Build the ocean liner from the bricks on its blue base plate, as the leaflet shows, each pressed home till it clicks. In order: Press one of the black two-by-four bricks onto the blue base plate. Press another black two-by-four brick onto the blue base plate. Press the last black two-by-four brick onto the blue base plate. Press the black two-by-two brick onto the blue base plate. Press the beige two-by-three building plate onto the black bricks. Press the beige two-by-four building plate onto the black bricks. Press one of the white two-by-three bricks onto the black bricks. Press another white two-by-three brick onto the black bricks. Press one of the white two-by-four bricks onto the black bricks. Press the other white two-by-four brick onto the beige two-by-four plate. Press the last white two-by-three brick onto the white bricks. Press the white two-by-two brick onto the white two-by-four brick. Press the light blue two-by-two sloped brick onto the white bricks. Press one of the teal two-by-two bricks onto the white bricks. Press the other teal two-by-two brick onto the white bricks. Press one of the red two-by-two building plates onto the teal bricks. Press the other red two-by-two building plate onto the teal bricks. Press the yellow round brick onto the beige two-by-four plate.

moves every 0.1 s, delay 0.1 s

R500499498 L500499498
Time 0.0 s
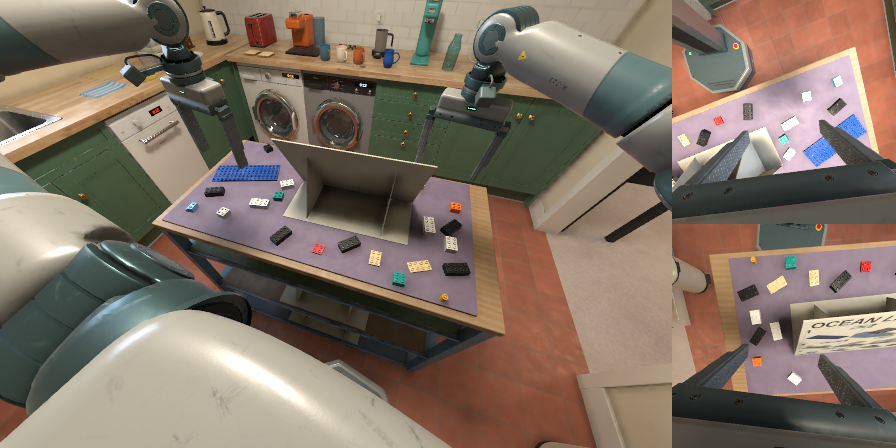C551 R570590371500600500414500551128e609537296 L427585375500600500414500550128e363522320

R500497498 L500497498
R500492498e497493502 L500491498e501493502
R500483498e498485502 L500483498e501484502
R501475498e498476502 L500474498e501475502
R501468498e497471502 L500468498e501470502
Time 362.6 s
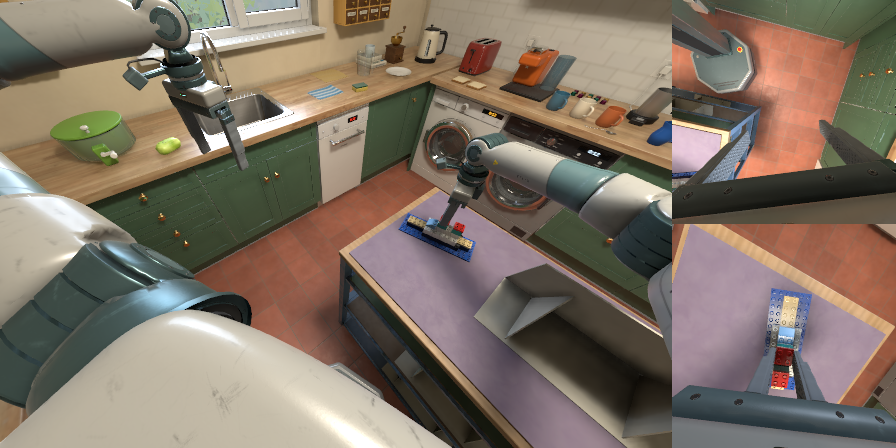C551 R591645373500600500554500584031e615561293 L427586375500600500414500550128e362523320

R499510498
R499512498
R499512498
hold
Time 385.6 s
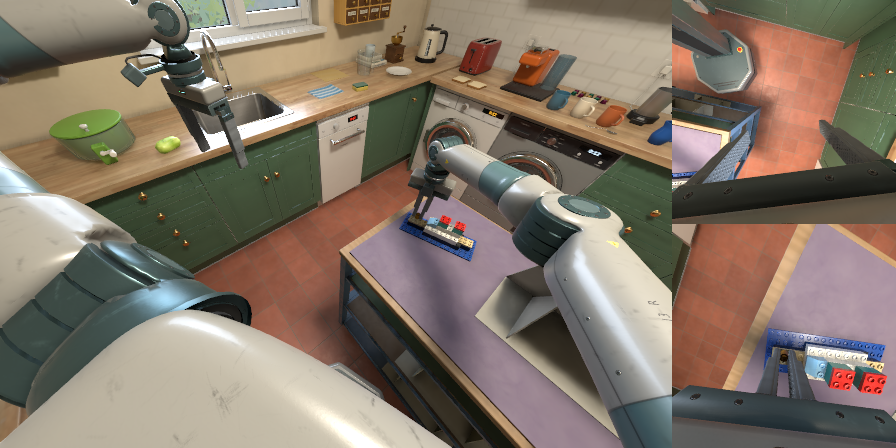C551 R574654388500600500584500446014e590571305 L427585375500600500414500550128e363523320

R501505497
R500502497
R500499497
R500496496
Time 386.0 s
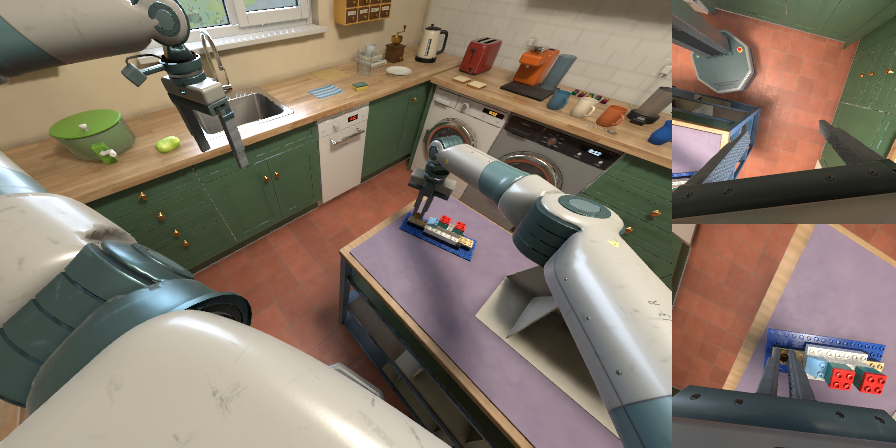C551 R574654387500600500584500446014e590571305 L427585375500600500414500550128e363522320

R500495496
R501495497
R501497498
R500500499
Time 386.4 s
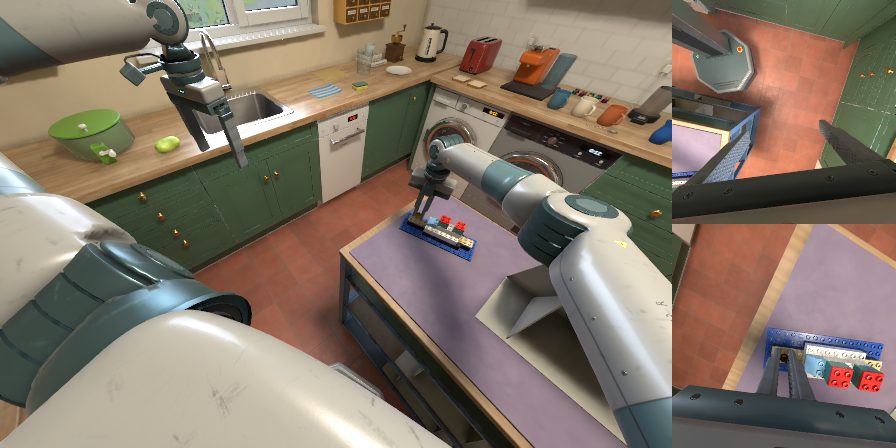C551 R574653386500600500584500446014e591570304 L427585375500600500414500550128e363522320

hold
hold
R501499498
hold
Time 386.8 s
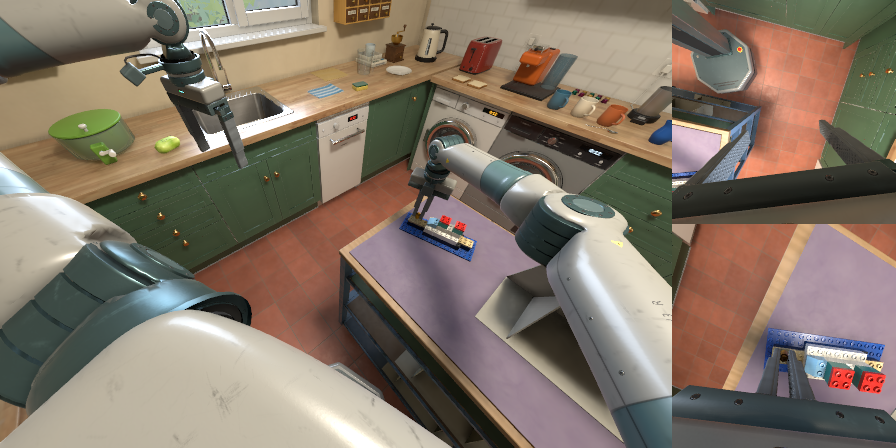C551 R574654387500600500584500446014e590570304 L427585375500600500414500550128e363523320

hold
hold
R500500498
hold
R500501498
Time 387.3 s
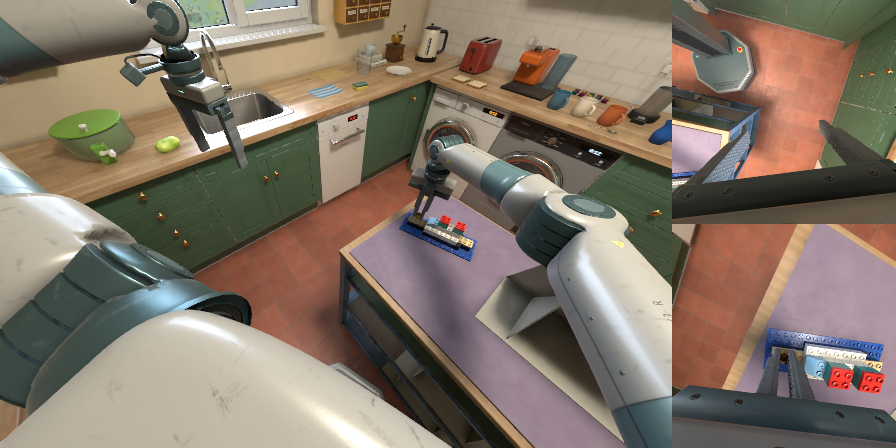C551 R574654387500600500584500446014e590570304 L427585375500600500414500550128e363523320

R501501498
hold
hold
hold
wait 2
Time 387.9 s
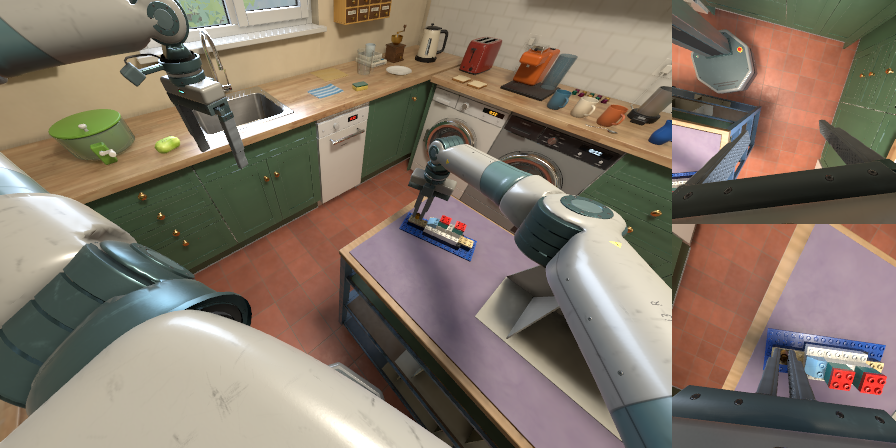C551 R574655387500600500584500446014e590571304 L427585375500600500414500550128e363523320

R501500497
hold
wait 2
R501503498
R500506498
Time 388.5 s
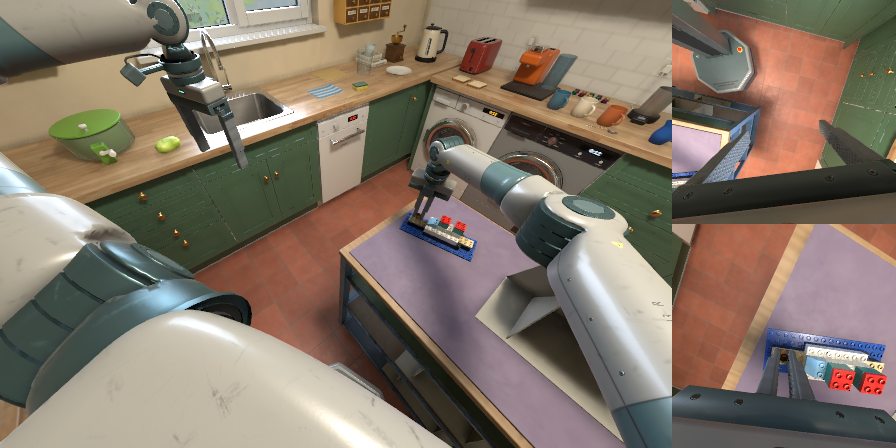C551 R574655387500600500584500446014e591571304 L427585375500600500414500550128e363523320

R500508498
R500508498
hold
hold
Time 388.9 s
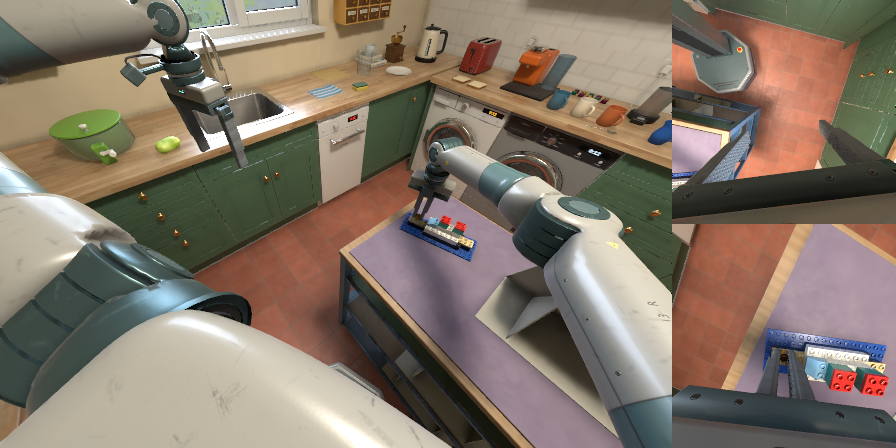C551 R575655387500600500584500446014e590571305 L427585375500600500414500550128e363523320

hold
R500506498
R500503497
R500501497
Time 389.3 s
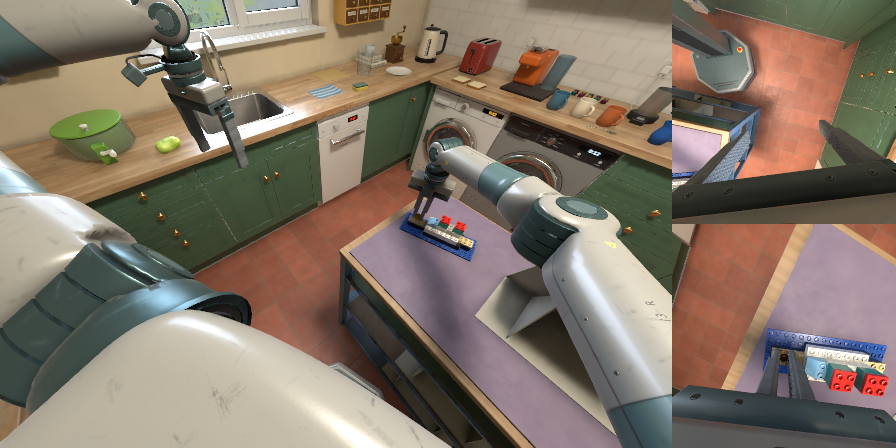C551 R575655387500600500584500446014e589571305 L427585376500600500414500550128e363523321

R500500497
R500499497
R500498498
hold
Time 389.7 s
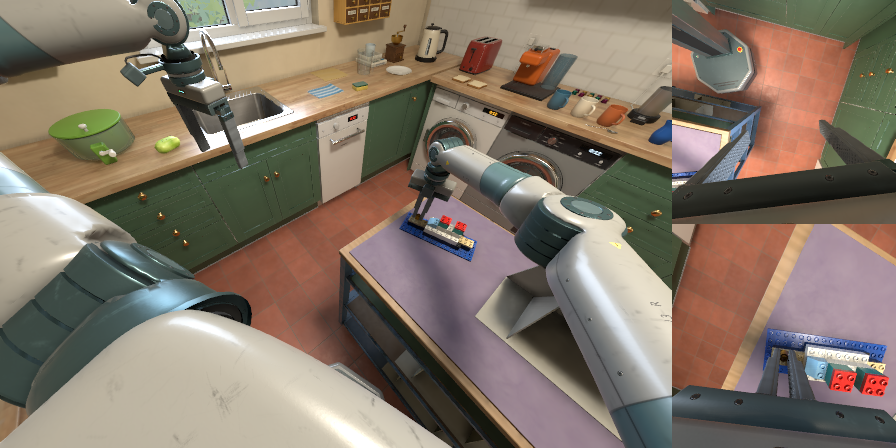C551 R574655387500600500584500446014e590571304 L427585375500600500414500550128e363522320

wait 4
R499497498
R499496498
hold
hold
